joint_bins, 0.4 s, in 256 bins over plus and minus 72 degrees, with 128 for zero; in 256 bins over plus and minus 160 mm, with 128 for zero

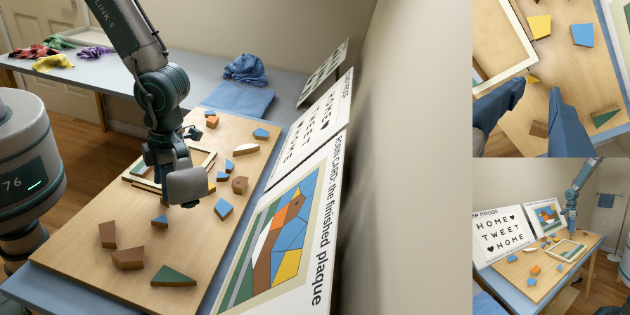R joints -17 37 110 1 33 136, 525 156 90, 0 1 -100, 87 -49 -1, 46. Torso joints 255. Camera 887 -199 554, -41 71 -58, 83 55 9

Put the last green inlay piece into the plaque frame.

142 134 115 128 136 135 129 128
